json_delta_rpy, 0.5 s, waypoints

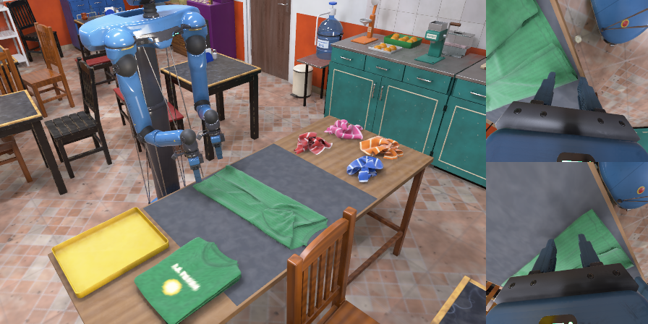R 469 -155 908, 14 2 -99, -84 54 -10, 44. L 394 60 904, 18 2 -98, -76 63 -13, 44. Base. Camera 1691 -1020 1981, -60 58 -56, 71 70 -3

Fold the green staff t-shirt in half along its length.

{"right": {"position": {"x": -62.7, "y": 35.9, "z": -42.0}, "rotation": {"roll": -2.7, "pitch": 3.7, "yaw": 26.2}}, "left": {"position": {"x": 12.7, "y": 36.1, "z": -38.0}, "rotation": {"roll": -3.5, "pitch": 5.8, "yaw": 31.6}}, "base": {"forward": -0.1, "left": 0.1, "turn_left": 0.0}}
